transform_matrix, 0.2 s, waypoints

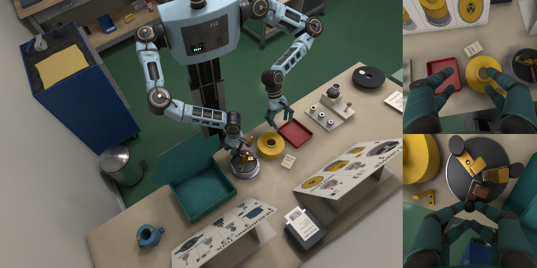R 452 -7 100, 0 1 -100, 58 -81 -1, 13, tips 19 -15 130, 19 14 130, -19 5 127, -19 -5 128. L 435 225 171, 49 5 -87, 12 -99 1, 56, tips 19 36 131, 19 -36 131, -19 -36 131, -19 36 131. Base. Camera 997 -176 1138, -55 3 -84, 27 95 -15
right matrix: 0.813 0.582 -0.001 0.452 0.582 -0.813 0.010 -0.007 0.005 -0.009 -1.000 0.100; gripper: 0.013; thumb: 0.019 -0.015 0.130; index: 0.019 0.014 0.130; middle: -0.019 0.005 0.127; ring: -0.019 -0.005 0.128
left matrix: 0.863 0.121 0.490 0.435 0.109 -0.993 0.054 0.225 0.493 0.007 -0.870 0.171; gripper: 0.056; thumb: 0.019 0.036 0.131; index: 0.019 -0.036 0.131; middle: -0.019 -0.036 0.131; ring: -0.019 0.036 0.131
base: 0.000 0.000 0.000

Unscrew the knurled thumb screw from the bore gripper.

right matrix: 0.316 0.949 0.001 0.460 0.949 -0.316 0.005 -0.015 0.005 0.000 -1.000 0.101; gripper: 0.000; thumb: 0.019 0.004 0.121; index: 0.019 -0.013 0.115; middle: -0.019 -0.015 0.115; ring: -0.019 0.016 0.115
left matrix: 0.863 0.121 0.490 0.435 0.108 -0.993 0.055 0.224 0.493 0.005 -0.870 0.171
